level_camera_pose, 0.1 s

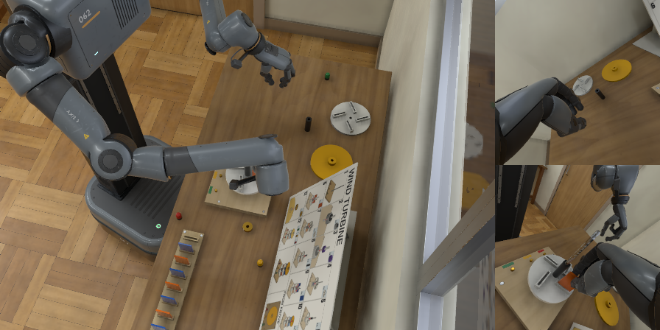R 7 1211 674, -2 99 10, -5 -10 99, 0, tips 16 41 123, 24 55 124, 6 54 124, -14 43 56. L 60 1181 949, 3 100 0, -100 3 9, 14, tips 17 -32 123, 25 -62 124, 6 -63 124, -13 -40 67. Base. Camera 1337, -2 87 49, 100 2 0
R502803418498599510495490599000t500500500i500500500m500500500r500500500 L515795487503600500400503509014t500500500i500500500m500500500r500500500 B500500500

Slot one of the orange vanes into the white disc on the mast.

Rt506531484i499482492m500484491 L515795487503600500400503509015t500501500i500500501
